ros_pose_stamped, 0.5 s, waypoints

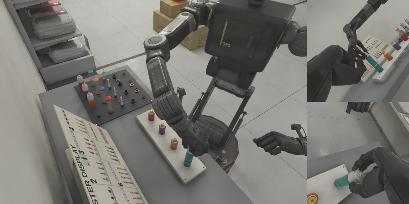R 536 67 138, 0 0 -100, -26 97 0, 25, tips 15 23 125, 24 63 126, 6 64 126, -10 41 66, -21 39 60. L 388 250 117, 55 -57 -61, -25 58 -77, 0, tips 35 -65 102, 21 -42 64, 6 -40 64, -10 -38 59, -22 -37 55. Base. Camera 916 159 741, -57 -40 -72, -59 80 2
right_pose: {position: {x: 0.5361, y: 0.0666, z: 0.1379}, orientation: {x: 0.131, y: -0.991, z: 0.000, w: 0.001}}
right_gripper: {position: 0.0255}
right_thumb: {thumb_x: 0.0148, thumb_y: 0.0232, thumb_z: 0.1246}
right_index: {index_x: 0.0242, index_y: 0.0633, index_z: 0.1257}
right_middle: {middle_x: 0.0058, middle_y: 0.0641, middle_z: 0.1260}
right_ring: {ring_x: -0.0097, ring_y: 0.0406, ring_z: 0.0656}
right_little: {little_x: -0.0213, little_y: 0.0393, little_z: 0.0595}
left_pose: {position: {x: 0.3880, y: 0.2499, z: 0.1171}, orientation: {x: -0.238, y: 0.864, z: -0.389, w: 0.212}}
left_gripper: {position: 0.0000}
left_thumb: {thumb_x: 0.0348, thumb_y: -0.0651, thumb_z: 0.1022}
left_index: {index_x: 0.0207, index_y: -0.0422, index_z: 0.0637}
left_middle: {middle_x: 0.0058, middle_y: -0.0398, middle_z: 0.0642}
left_ring: {ring_x: -0.0099, ring_y: -0.0377, ring_z: 0.0588}
left_little: {little_x: -0.0221, little_y: -0.0374, little_z: 0.0549}
base: {forward: 0.0000, left: 0.0000, turn_left: 0.000}

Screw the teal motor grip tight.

right_pose: {position: {x: 0.5373, y: 0.0650, z: 0.1379}, orientation: {x: -0.119, y: -0.993, z: 0.001, w: 0.000}}
right_gripper: {position: 0.0075}
right_thumb: {thumb_x: 0.0163, thumb_y: 0.0419, thumb_z: 0.1203}
right_index: {index_x: 0.0230, index_y: 0.0567, index_z: 0.1235}
right_middle: {middle_x: 0.0058, middle_y: 0.0567, middle_z: 0.1226}
right_ring: {ring_x: -0.0097, ring_y: 0.0406, ring_z: 0.0611}
right_little: {little_x: -0.0208, little_y: 0.0393, little_z: 0.0565}
left_pose: {position: {x: 0.3875, y: 0.2495, z: 0.1174}, orientation: {x: -0.241, y: 0.865, z: -0.388, w: 0.209}}
left_thumb: {thumb_x: 0.0347, thumb_y: -0.0649, thumb_z: 0.1014}
left_index: {index_x: 0.0208, index_y: -0.0421, index_z: 0.0637}
left_middle: {middle_x: 0.0058, middle_y: -0.0398, middle_z: 0.0641}
left_ring: {ring_x: -0.0100, ring_y: -0.0377, ring_z: 0.0587}
left_little: {little_x: -0.0217, little_y: -0.0371, little_z: 0.0549}
base: {forward: -0.0001, left: -0.0001, turn_left: 0.000}
